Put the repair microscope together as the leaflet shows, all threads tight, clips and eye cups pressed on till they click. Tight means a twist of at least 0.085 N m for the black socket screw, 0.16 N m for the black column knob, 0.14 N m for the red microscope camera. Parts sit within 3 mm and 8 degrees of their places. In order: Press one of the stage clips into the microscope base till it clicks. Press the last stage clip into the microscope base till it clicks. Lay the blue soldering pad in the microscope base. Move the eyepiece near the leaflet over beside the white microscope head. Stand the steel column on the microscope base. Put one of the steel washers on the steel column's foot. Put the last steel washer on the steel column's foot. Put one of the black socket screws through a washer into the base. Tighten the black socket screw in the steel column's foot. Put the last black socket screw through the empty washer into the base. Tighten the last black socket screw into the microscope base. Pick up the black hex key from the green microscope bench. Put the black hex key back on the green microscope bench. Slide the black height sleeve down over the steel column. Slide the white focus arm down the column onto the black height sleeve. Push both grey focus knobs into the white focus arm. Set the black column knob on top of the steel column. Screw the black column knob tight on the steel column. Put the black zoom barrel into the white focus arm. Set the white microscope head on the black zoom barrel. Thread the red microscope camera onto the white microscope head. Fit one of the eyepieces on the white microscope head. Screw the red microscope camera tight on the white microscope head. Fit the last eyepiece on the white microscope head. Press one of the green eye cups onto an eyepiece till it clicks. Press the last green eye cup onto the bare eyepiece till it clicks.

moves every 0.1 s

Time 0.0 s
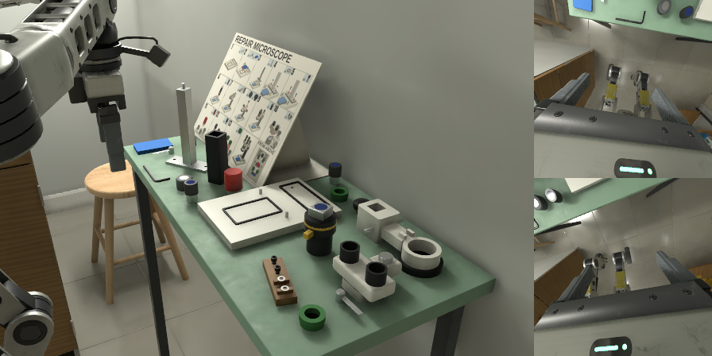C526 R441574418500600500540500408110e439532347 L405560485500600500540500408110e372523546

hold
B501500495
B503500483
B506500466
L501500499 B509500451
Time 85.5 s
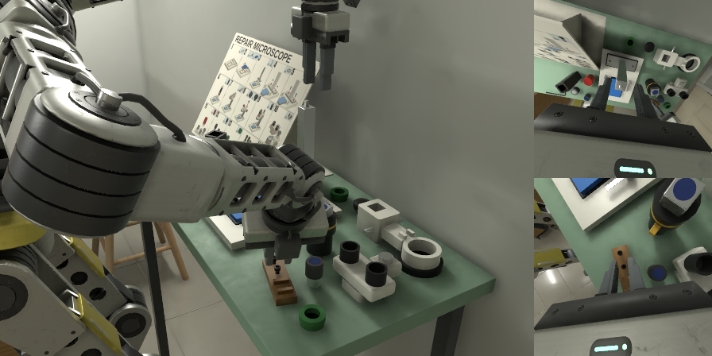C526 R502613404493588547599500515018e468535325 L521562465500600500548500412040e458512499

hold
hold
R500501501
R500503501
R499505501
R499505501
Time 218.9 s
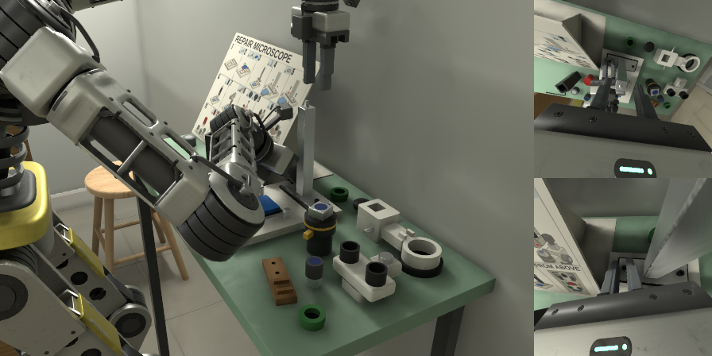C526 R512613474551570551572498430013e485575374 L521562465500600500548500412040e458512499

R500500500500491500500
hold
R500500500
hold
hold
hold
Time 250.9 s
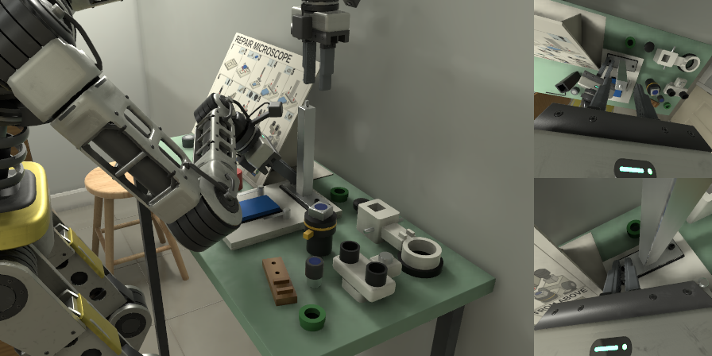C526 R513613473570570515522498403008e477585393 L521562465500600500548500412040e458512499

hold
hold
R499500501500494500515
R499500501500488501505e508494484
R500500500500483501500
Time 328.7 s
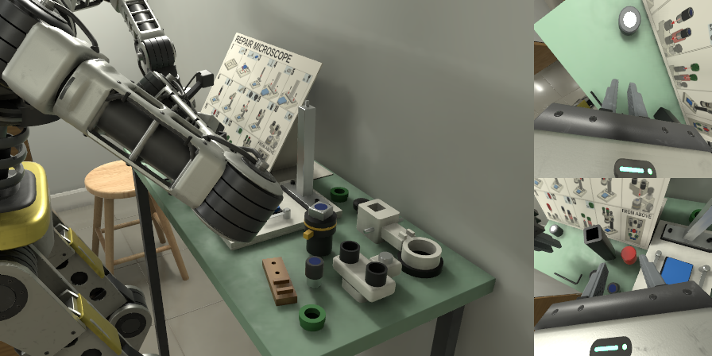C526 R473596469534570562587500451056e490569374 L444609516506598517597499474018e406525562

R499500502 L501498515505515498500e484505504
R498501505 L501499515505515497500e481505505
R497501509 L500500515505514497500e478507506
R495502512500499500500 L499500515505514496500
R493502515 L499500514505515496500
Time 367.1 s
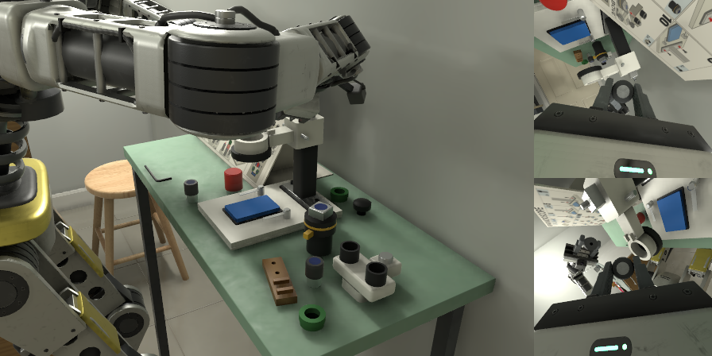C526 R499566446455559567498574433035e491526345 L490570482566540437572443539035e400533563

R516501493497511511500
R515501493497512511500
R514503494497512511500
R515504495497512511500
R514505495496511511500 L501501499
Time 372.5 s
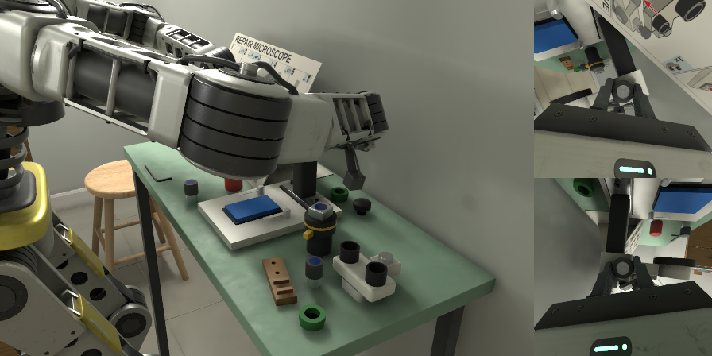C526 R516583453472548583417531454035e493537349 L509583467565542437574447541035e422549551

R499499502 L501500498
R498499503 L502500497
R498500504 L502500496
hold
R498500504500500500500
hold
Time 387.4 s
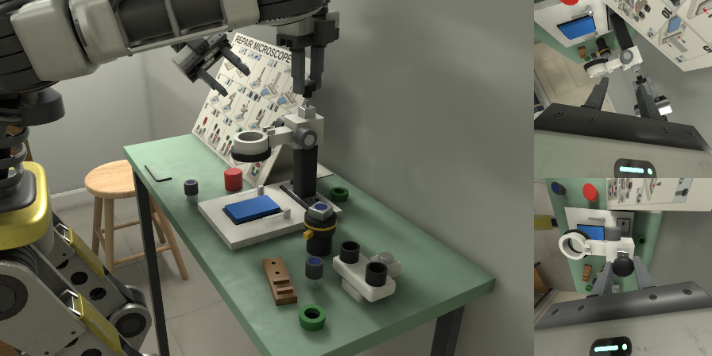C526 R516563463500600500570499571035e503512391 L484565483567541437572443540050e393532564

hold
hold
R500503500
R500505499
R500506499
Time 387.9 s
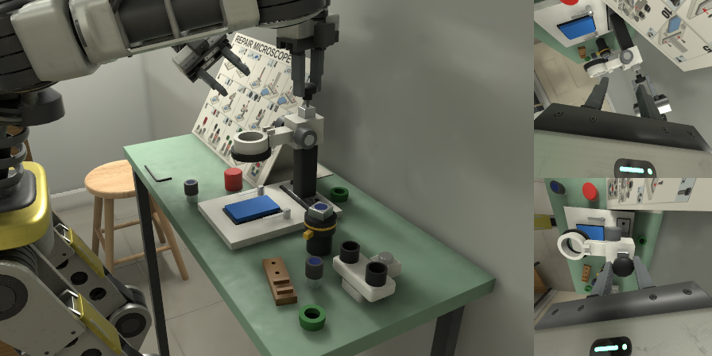C526 R516565462500600500570499571035e503512391 L484565483567541437572443540050e393532564

R500505500
R500503500
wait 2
R500500500
hold
R500502500
R500503500
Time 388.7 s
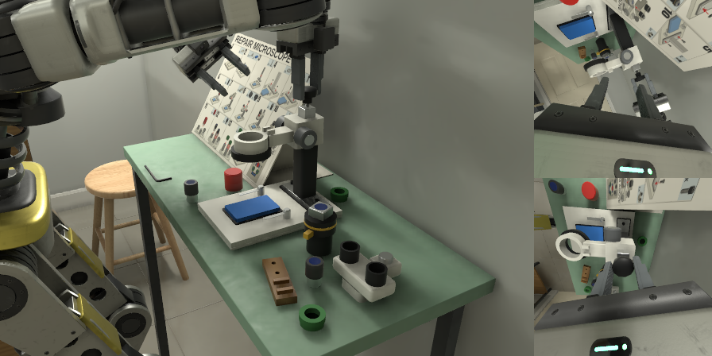C526 R516566462500600500570499571035e503513391 L484565483567541437572443540050e393532564

R500503500
hold
hold
R500502500
hold
R500503500
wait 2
R500503500500509500500e500497500
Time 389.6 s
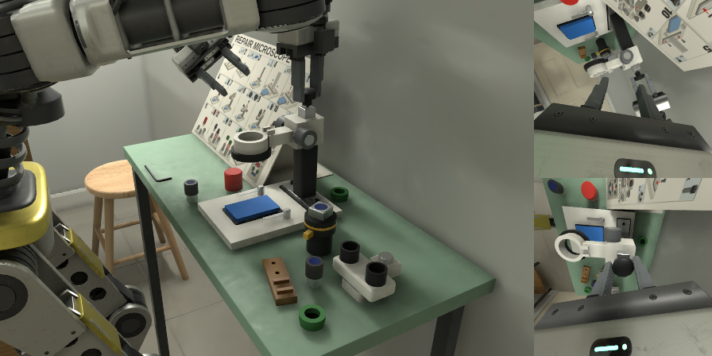C526 R516567462500600500570500571035e504514391 L483565483567541437572443540050e393532564

R500503500500520500500e499496500
R500503500500534500500e499497500
R500503500500545500500e499498500
R499503500500550500500e500497500
R499503500500551500500e500496500
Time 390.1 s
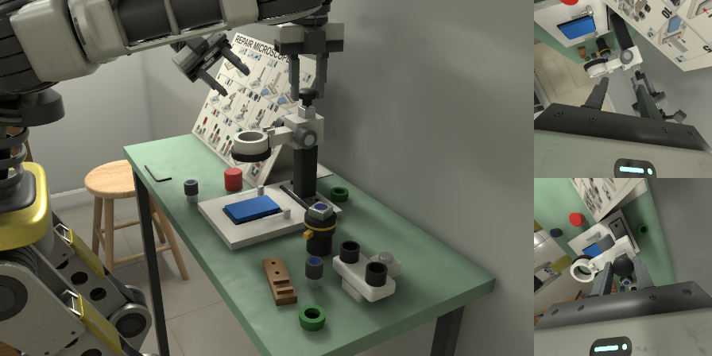C526 R517567462500600500599500514035e503511391 L483565483567541437572443540050e393532564

R499503500500551500500e499496500
R499503500500552500500e499496500
R499503500500552500500e499496500
R499502500501552500500e499496500
R499502500501551500500e499496500
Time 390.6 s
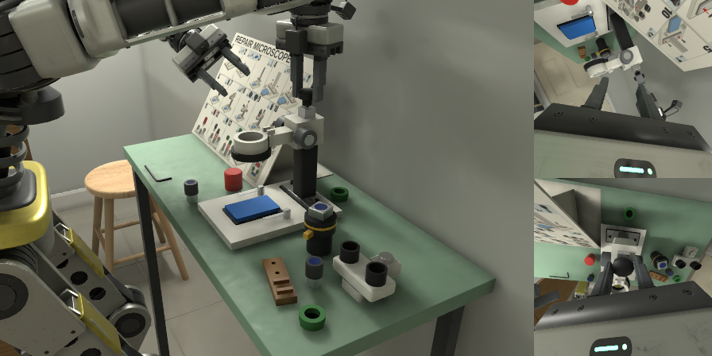C526 R517567462501600500568500427035e502509392 L484565483567541437572443540050e393532564

R499502500500551500500e499495500
R498502500500552500500e499495500
R498502500501552500500e498495500
R499502500501551501500e498495500
R499502501501551501500e498495501
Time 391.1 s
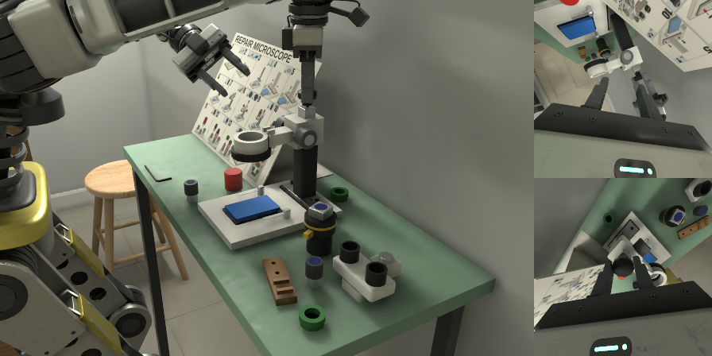C526 R517567462501600500480500402035e502506392 L484565483566541437572443540050e393532564

R499502501501552500500e498494501
R498502501501552500500e498494500
R499502501501552500500e498494500
R499502501501549500500e498494500
R499502501501539500500e498495500
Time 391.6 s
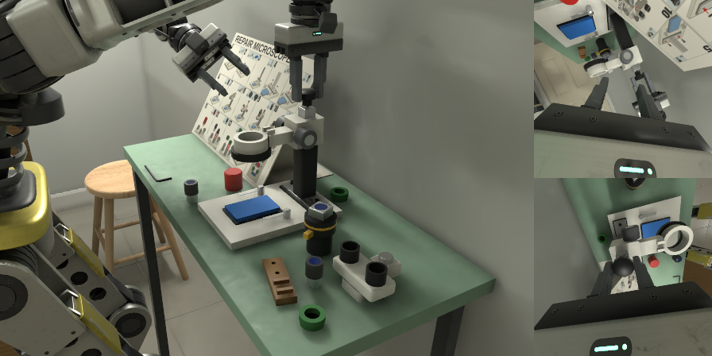C526 R517567462500600499409500460035e500502393 L483565483567541437572443540050e393532564

R499502501501527500500
R499502501501514500500
hold
hold
R499502501501500500514
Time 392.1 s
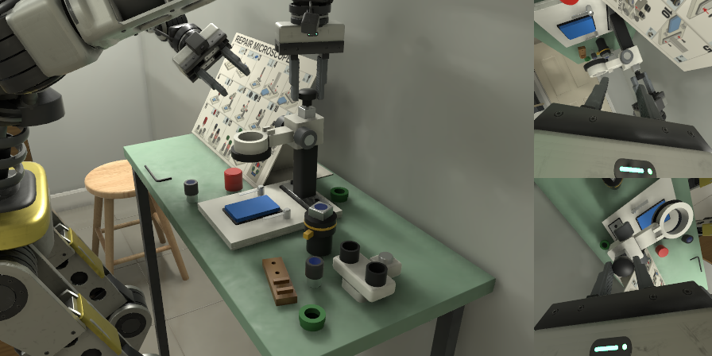C526 R517567462500600500401500483035e500501393 L484565483567541437572443540050e393532564

R499502501501500500510
hold
hold
R500500500500499499500
R500500500500491499500
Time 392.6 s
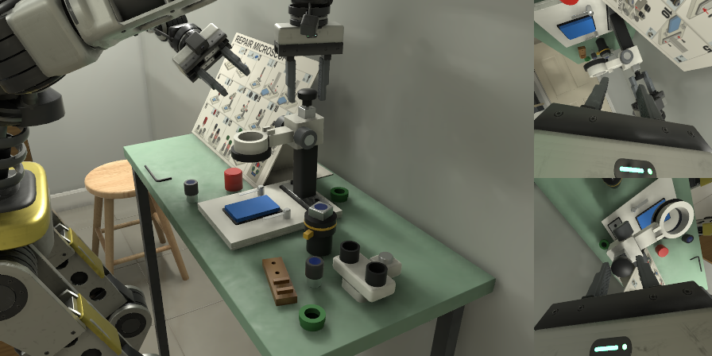C526 R516568462500600500401500483045e500501393 L484565483567541437572443540050e393532564

R500500500500481500500
R500500500500467500500
R500500500500456500500e502505499
R500500500500451500500e502505500
R500500500500450500500e502506500
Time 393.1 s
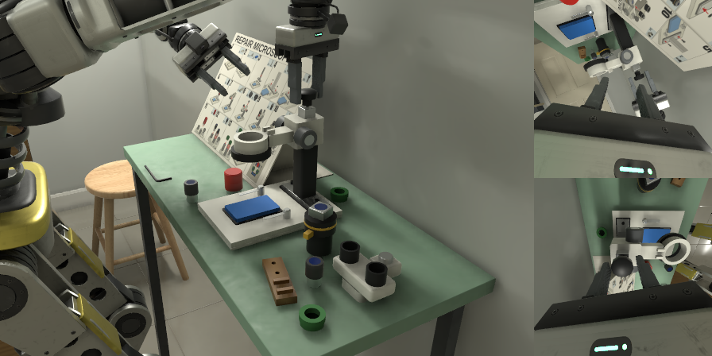C526 R516567462500600501432501427045e501504392 L483565483567541437572443540050e393532564

R500500500500449500500e502507500
R500500500499449500500e502506500
R500500500500449500500e502506500
R500500500500450500500e502506499
R500500500500450500500e502506499
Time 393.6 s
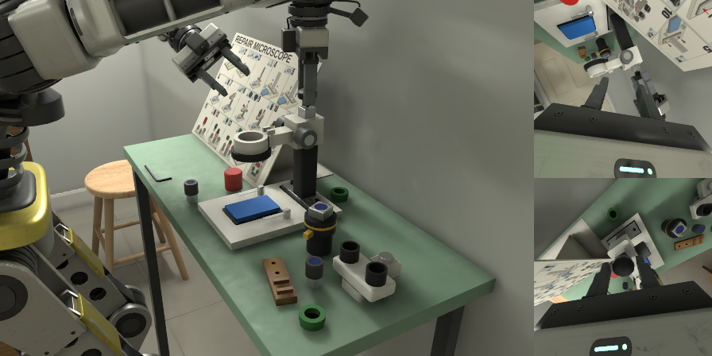C526 R516567462500600500520500402045e502507392 L483565483567541437572443540050e393532564

R501500500500449499500e502505500
R500500500500449499500e501505500
R500501500499450500500e501506500
R500500500499450500500e501505500
R500500500500449500500e501504500
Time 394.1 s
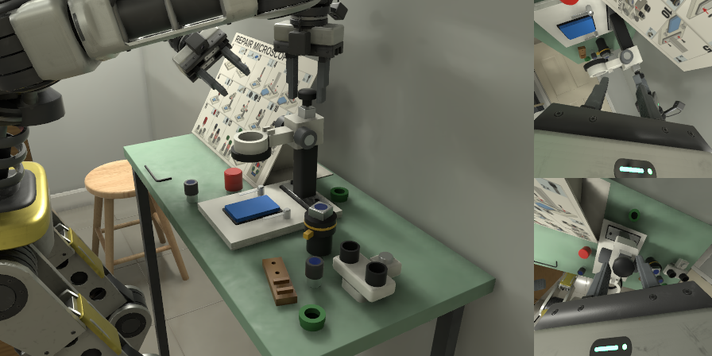C526 R516567462500600500591500460045e503510392 L484565483567541437572443540050e393532564

R500500500500449500500e501505499
R500500500500449500500e501505500
R500500500500450500500e501504500
R500500500500450500500e501504500
R500500500500449500500e501504500
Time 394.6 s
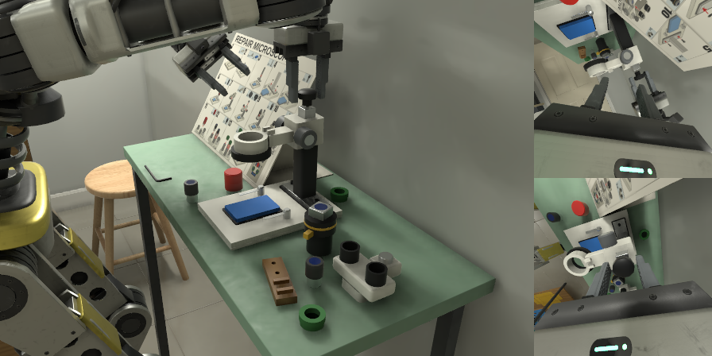C526 R516567462500600500590500543045e503512391 L484565483567541437572443540050e393532564

R500501500500449499500e501504500
R500500500500450499500e501503500
R500500500500450500500e501503500
R500500500500449500500e501504500
R500500500500449500500e500504500
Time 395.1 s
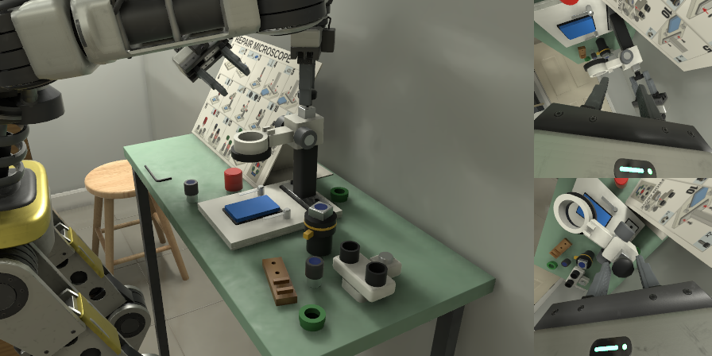C526 R516567462500600500508500600045e504515391 L484565483567541437572443540050e393531564

R500500500500449500500e500503500
R500500500500450500500e500503500
R500500500500450499500e501503500
R500500500500451499500e501503500
R500500500500461500500e500502500
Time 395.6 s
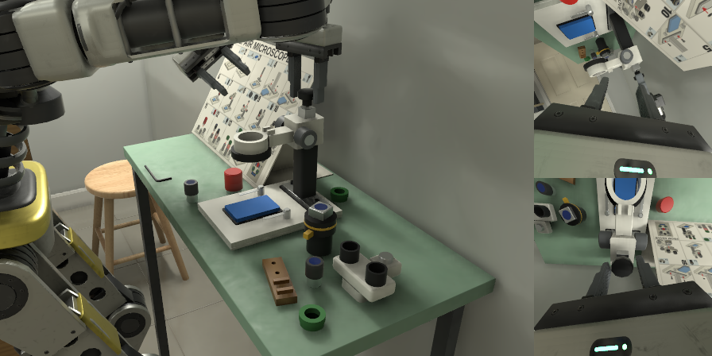C526 R516567462501600500424500565045e504516391 L484565483567541437572443540050e393531564

R500501500500474500500
R500500500500487500500
hold
R500500500
hold
R500500500500500500460
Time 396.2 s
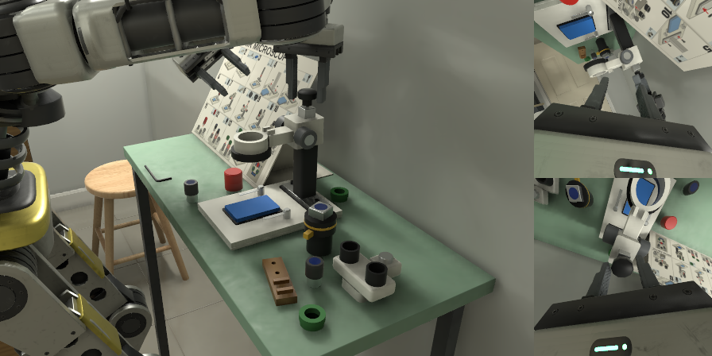C526 R516568462500600500410500544045e504517391 L484565483567541437572443540050e393532564

R500500500500500500460
R500500500500500500460
hold
R499500501500502500500
R499500501500509500500
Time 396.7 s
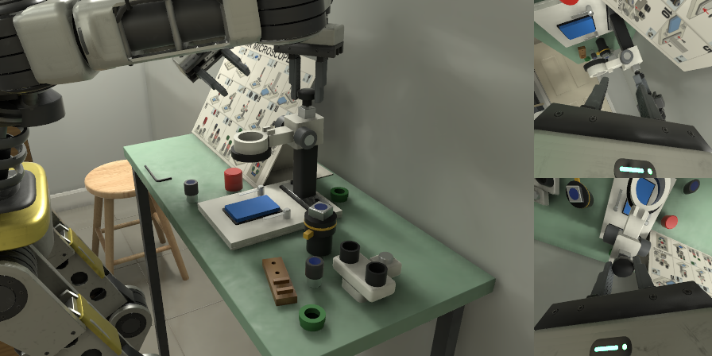C526 R517567462501600500412500547035e504517391 L484565483567541437572443540050e393532564

R499500501500519500500
R499500501500533500500
R499500501500544500500e500497500
R499500501500550500500e499494500
R499500501501551500500e499495500
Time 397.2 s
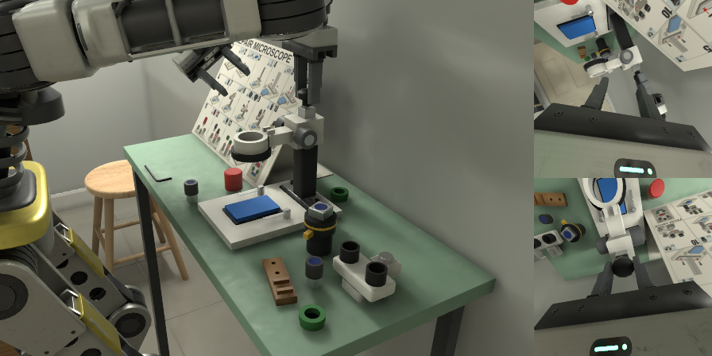C526 R517568462501600500465500594035e504516391 L484565483566541437572443540050e393532564

R499500501500551500500e499497500
R499500501501551500500e500496500
R499500501501551500500e500496499
R499500501501551500500e499497500
R499500501501551500500e499497499
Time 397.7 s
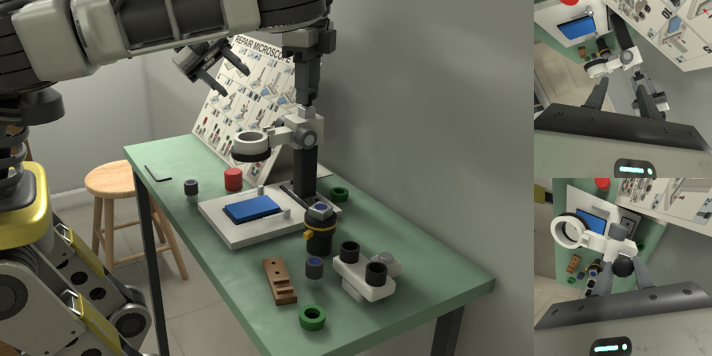C526 R517568462500600500556500583035e504514391 L484565483566541437572443540050e393532564

R499500501501551500500e499497499
R499500501501551500500e499496499
R499499501501551500500e499496499
R499499501501551500500e500495499
R499499501501551500500e500495499
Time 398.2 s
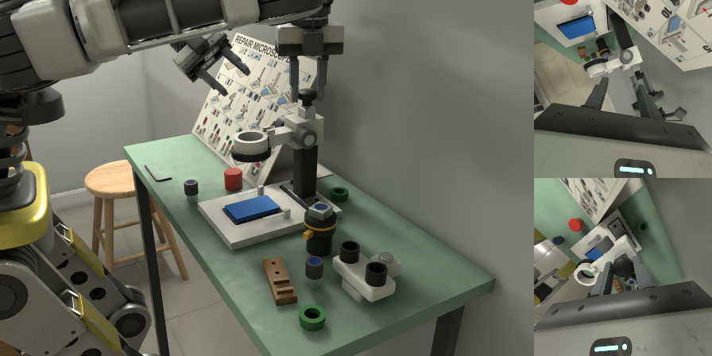C526 R517568462500600500600500502035e503512392 L484565483567541437572443540050e393532564

R499499501501551500500e499495499
R499499501501551500500e498495499
R499499500501550500500
R499499500500550499500
R499499500500551500500
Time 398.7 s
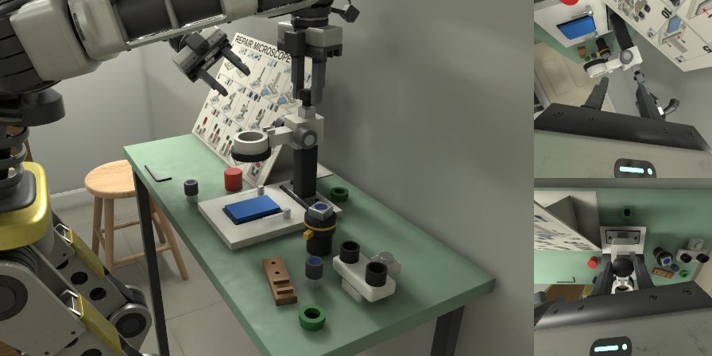C526 R517568462500600500560500420035e503509392 L484565483567541437572443540050e393532564

R499499500500551500500e498493500
R499499500500551500500e498491501
R499499500500551500500e498492500
R499499500500550500500e498493501
R499499500500550500500e498494501
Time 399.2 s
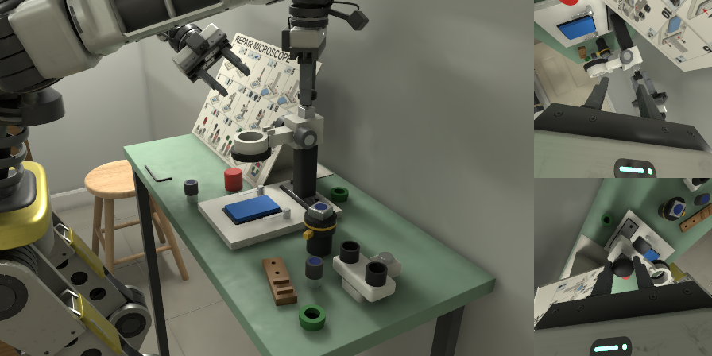C526 R517568462500600500469500405035e502506392 L484565483567541437572443540050e393532564

R499499500500551500500e498493501
R499499500500551500500e498493501
R499499501500551500500e498493501
R499499501500549500500e497493502
R499499501500538500500e497494501
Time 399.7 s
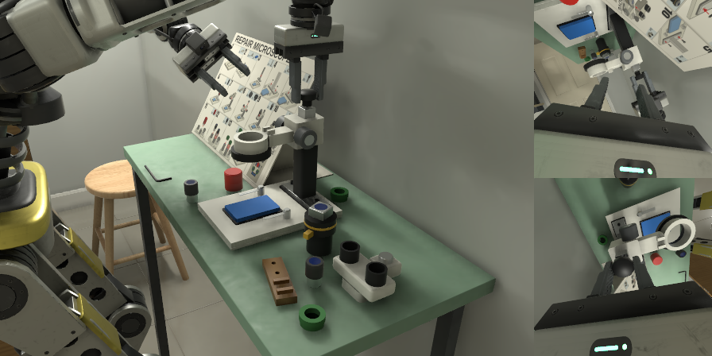C526 R517568462500600500406500467035e501502393 L484565483566541437572443540050e393532564

R499499501500525500500
R499499501500513500500
hold
hold
R499499501500500500515
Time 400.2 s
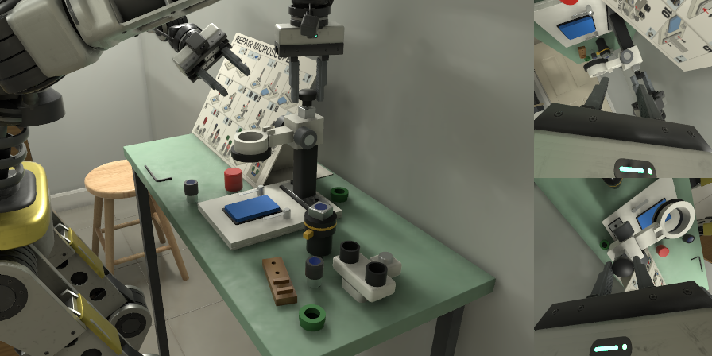C526 R517568462500600500401500484037e500502393 L484565483567541437572443540050e393532564

R499499501500500500511
hold
hold
R501500499500498500500
R501500499500491500500
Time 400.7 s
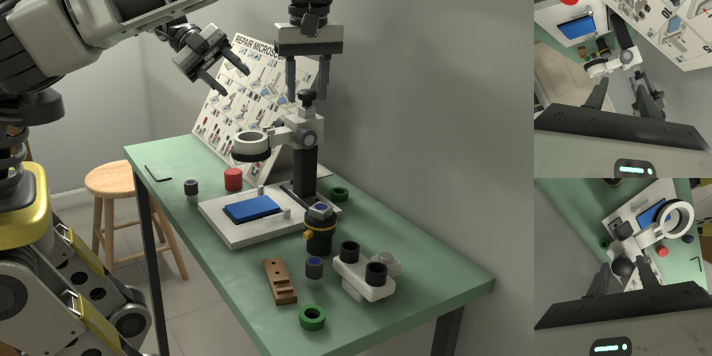C526 R516567462500600500402500481046e500502393 L483565483567541437572443540050e393532564

R500500500500481500500
R500500500500467500500
R500500500500456500500e502505499
R500501500500451500500e502504499
R500500500500449500500e502505499
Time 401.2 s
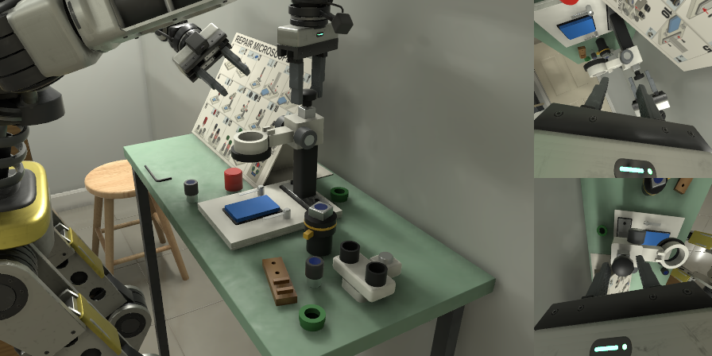C526 R516567463500600500439500421046e501504392 L484565483567541437572443540050e393532564

R500500500500449500500e502507499
R500500500500450500500e502507499
R500500500500450500500e502506499
R500500500500449499500e502506499
R500500500500449499500e501506499
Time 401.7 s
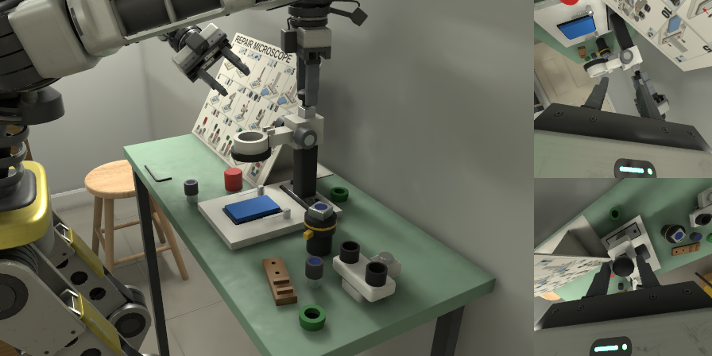C526 R516568462501600501530500405046e502508392 L484565483567541437572443540050e393532564

R500500500500450500500e501505500
R500500500499450500500e501505500
R500500500499449500500e502505500
R499500500500449500500e501505500
R500500500500450500500e501504499
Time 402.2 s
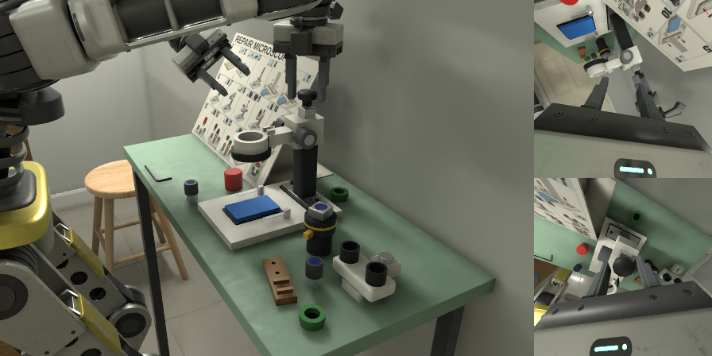C526 R516568462500600500595500469046e503510391 L483565483567541437572443540050e393532564

R500500500500449500500e501505500
R500500500500449500500e501504500
R500501500500450500500e501504500
R500500500500450499500e501503500
R500500500500449499500e501504500
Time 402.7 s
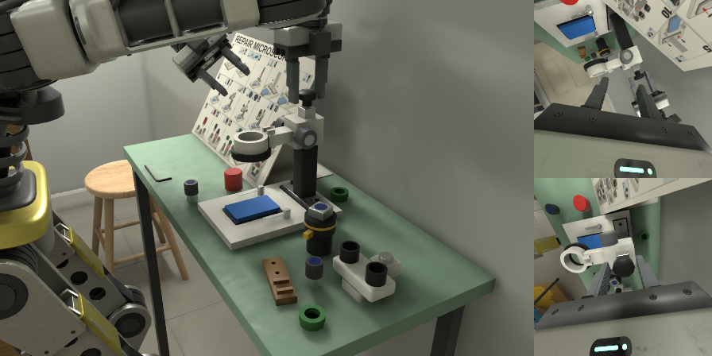C526 R516568462500600500586500551046e503513391 L484565483567541437572443540050e393531564

R500500500500449500500e501505501
R500500500500450500500e501504501
R500501500500450500500e500503500
R500500500500449500500
R500499501500449499500
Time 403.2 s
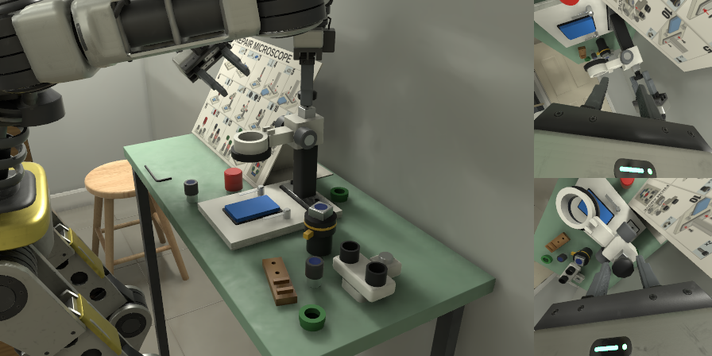C526 R516567462500600500498500600046e504515391 L484565483567541437572443540050e393532564

R500499500500449499500
R500500500500449500500e500501500
R501500500500450500500
R500500500500452500500
R500500500500462500500
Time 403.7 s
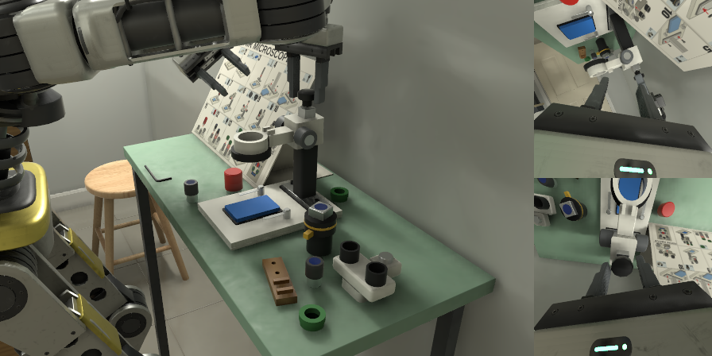C526 R516567463500600500424500565046e504517391 L484565483567541437572443540050e393532564

R500501499500474500500
R500500500500487500500
R500500500500496500500
hold
hold
R500500500500500500460
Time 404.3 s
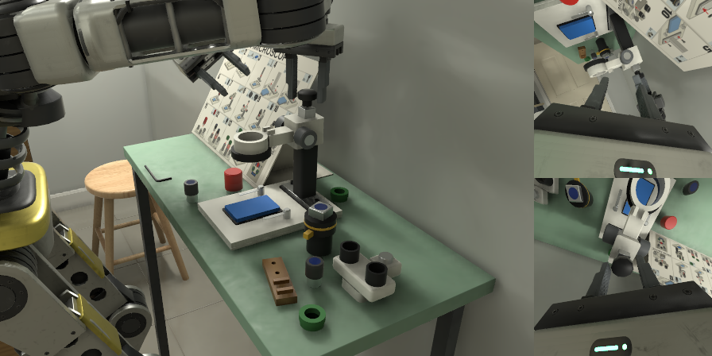C526 R516568462500600500410500545046e504518391 L484565483567541437572443540050e393532564

R500500500500500500460
R500500500500500500460
hold
R499500500500505500500e500496500
R499500500500513500500
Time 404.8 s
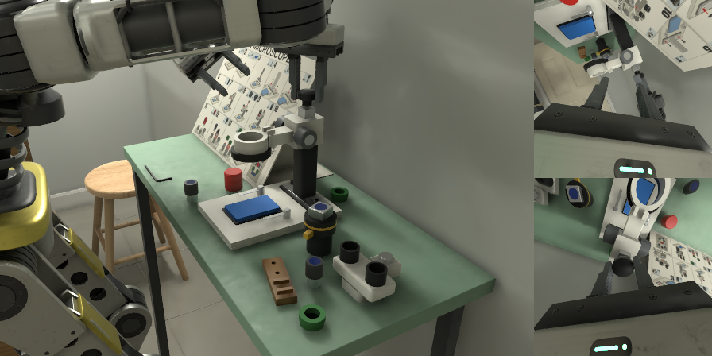C526 R517568462500600500412500547035e504517391 L484565483567541437572443540050e393532564

R499500500500526500500
R499500500500540500500
R499500500500548500500e499496500
R499500500500551500500e499495500
R499500500500551500500e499496500
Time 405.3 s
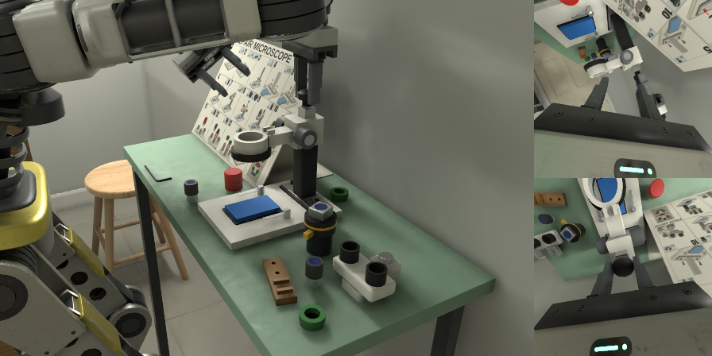C526 R517568462501600500465500594035e504516391 L484565483566541437572443540050e393532564

R499500500500551500500e499496500
R499500500500551500500e499496500
R499499500500551500500e500496500
R499499500501551500500e500497500
R499499500501551500500e499496500
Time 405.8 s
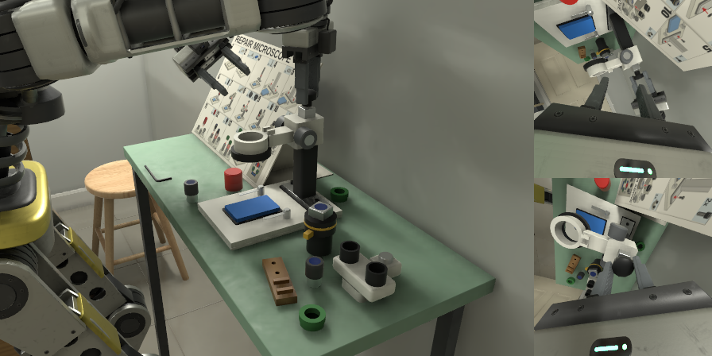C526 R517568462500600500556500583035e504514391 L484565483567541437572443540050e393531564

R499499501501551500500e499496500
R499499501501551500500e499496500
R499499501501551500500e499496500
R499499501501551500500e499496499
R499499500501551500500e500495499
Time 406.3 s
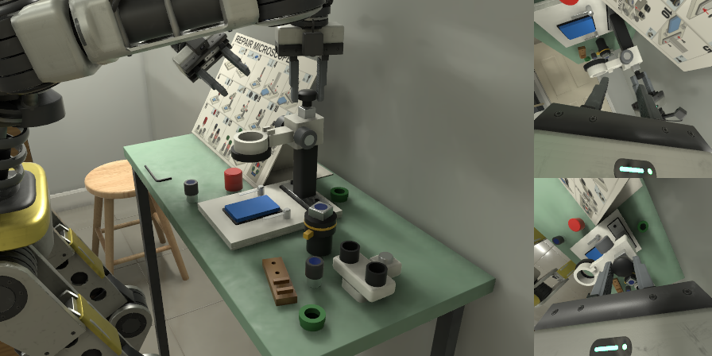C526 R517568462500600500600500502035e503512391 L484565483567541437572443540050e393532564

R499499501501551500500e499495499
R499499501501551500500e499495500
R499499501500551500500e499495500
R499499500500550500500e499494500
R499499501501550500500e498495500
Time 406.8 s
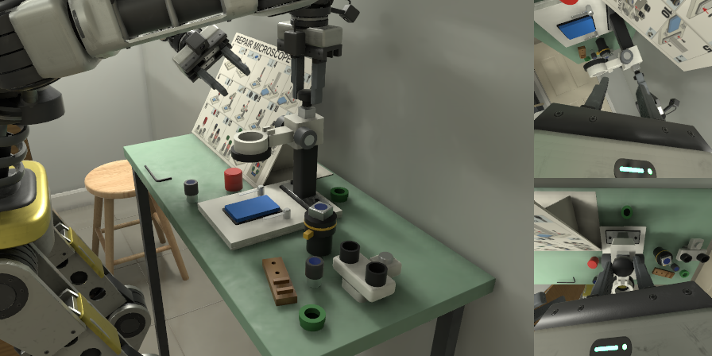C526 R517568462500600500567500426035e503509392 L484565483567541437572443540050e393531564

R499499501500551500500e498495500
R499499501500551500500e499494501
R499499501501551500500e498493500
R499499501500551500500e498494501
R499499501500550500500e498494501
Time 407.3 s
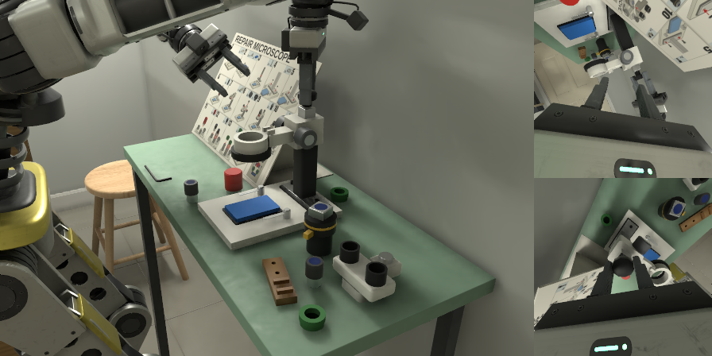C526 R517568462500600500469500405035e502506392 L484565483566541437572443540050e393532564

R499499501501550500500e498493501
R499499501500551500500e498493501
R499499501500551500500e498493501
R499499501500544500500e497493501
R499499501500532500500
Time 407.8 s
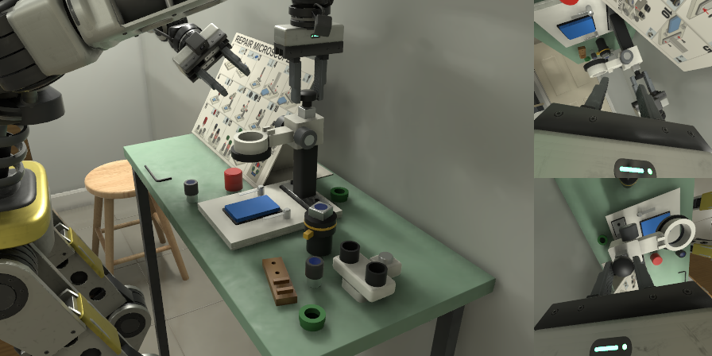C526 R517568462500600500406500467035e501502393 L484565483567541437572443540050e393532564

R499499501500519500500
R499499501500508500500
hold
hold
R499499501500500500514
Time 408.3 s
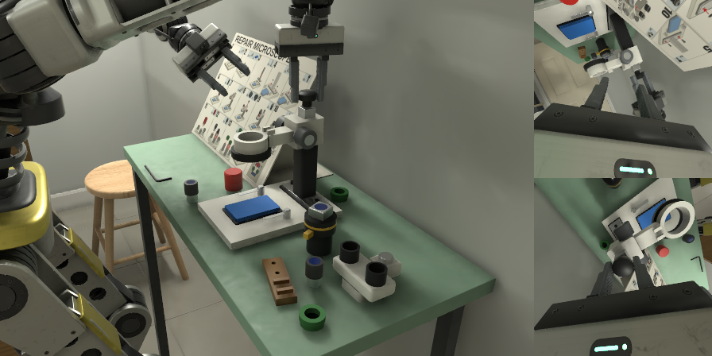C526 R517568462500600500401500484035e500502393 L484565483567541437572443540050e393532564

R499499501500500500510
hold
hold
R501500499500498500500
R501500500500491500500
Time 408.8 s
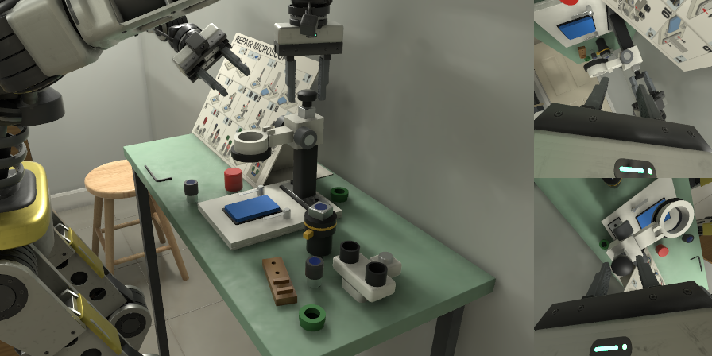C526 R516568463500600500401500483045e500502393 L484565483567541437572443540050e393532564

R500500500500481500500
R500500500500467500500
R500500499500456500500e502505498
R500500500500451500500e502504498
R499500500500449500500e502505499
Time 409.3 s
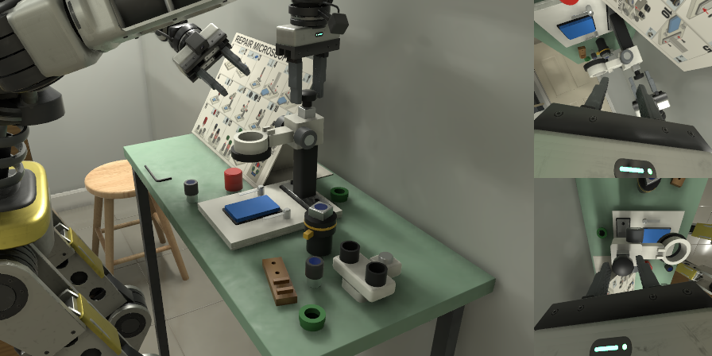C526 R517567462500600500425500434045e501504392 L484565483567541437572443540050e393531564

R500501500500449500500e502507499
R500500500500449500500e502507499
R500499500500450500500e501506499
R500500500500450500500e501506499
R501500500500449500500e502506499
